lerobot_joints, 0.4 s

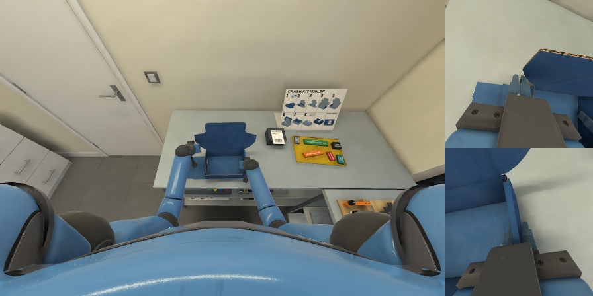R joints -11 0 83 -6 -54 13, 525 -143 28, 49 1 -87, 2 -100 -1, 17. L joints -5 3 92 3 -57 8, 594 165 123, 63 -9 -77, 2 -99 14, 4. Torso joints 845. Base. Head 0 58. Camera 94 1 907, 53 0 -85, 0 -100 0
{"right_j1.pos": -11.4, "right_j2.pos": -0.5, "right_j3.pos": 83.4, "right_j4.pos": -5.8, "right_j5.pos": -54.2, "right_j6.pos": 12.8, "right_grip.pos": 18, "left_j1.pos": -4.6, "left_j2.pos": 3.4, "left_j3.pos": 92.3, "left_j4.pos": 3.0, "left_j5.pos": -56.5, "left_j6.pos": 8.1, "left_grip.pos": 4, "t1.pos": 845.4, "forward.pos": 0.0, "left.pos": 0.0, "turn_left.pos": 0.0, "pan.pos": 0.0, "tilt.pos": 58.0}

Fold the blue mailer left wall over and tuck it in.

{"right_j1.pos": -11.3, "right_j2.pos": -0.4, "right_j3.pos": 80.9, "right_j4.pos": -6.3, "right_j5.pos": -50.6, "right_j6.pos": 13.1, "right_grip.pos": 18, "left_j1.pos": 0.1, "left_j2.pos": 3.4, "left_j3.pos": 94.9, "left_j4.pos": 5.5, "left_j5.pos": -73.4, "left_j6.pos": 2.5, "left_grip.pos": 46, "t1.pos": 844.5, "forward.pos": 0.0, "left.pos": -0.1, "turn_left.pos": 0.0, "pan.pos": 0.0, "tilt.pos": 58.0}
